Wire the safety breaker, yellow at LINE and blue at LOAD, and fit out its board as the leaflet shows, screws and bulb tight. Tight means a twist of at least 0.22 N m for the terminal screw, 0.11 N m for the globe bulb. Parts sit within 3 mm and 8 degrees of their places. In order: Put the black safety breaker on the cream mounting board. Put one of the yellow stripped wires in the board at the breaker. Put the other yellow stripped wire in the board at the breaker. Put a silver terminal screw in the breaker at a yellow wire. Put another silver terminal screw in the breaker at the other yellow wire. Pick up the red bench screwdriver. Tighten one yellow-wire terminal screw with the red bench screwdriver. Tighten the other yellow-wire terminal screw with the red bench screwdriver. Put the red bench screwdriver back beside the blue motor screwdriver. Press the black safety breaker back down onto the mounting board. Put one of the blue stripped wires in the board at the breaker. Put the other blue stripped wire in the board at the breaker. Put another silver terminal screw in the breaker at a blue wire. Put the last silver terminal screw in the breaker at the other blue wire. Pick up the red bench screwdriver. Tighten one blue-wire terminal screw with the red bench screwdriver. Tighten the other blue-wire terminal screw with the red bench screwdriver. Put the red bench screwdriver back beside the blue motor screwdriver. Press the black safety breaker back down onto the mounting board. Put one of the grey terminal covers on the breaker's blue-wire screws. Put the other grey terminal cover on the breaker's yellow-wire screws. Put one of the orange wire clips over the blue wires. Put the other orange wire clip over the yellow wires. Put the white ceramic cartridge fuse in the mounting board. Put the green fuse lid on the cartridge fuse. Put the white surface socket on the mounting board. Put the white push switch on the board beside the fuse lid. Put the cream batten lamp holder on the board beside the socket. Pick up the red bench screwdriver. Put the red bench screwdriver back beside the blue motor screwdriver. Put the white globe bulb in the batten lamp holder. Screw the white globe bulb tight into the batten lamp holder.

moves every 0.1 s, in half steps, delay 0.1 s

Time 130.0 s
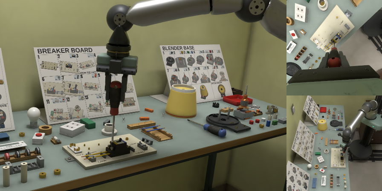C515 R486577510500600504600500500032e575502511

R503498500499410502500
R500498500500412500500
R499500502500412500500
R501502498500410500500
R502500501500412500500
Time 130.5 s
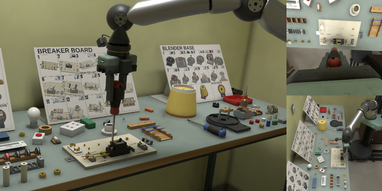C515 R486576510497600502565500576032e575501515

R500500500500412500500
R500500500500410500500
R500500500500410500500
R500498500500412500500
R500500500500412500500
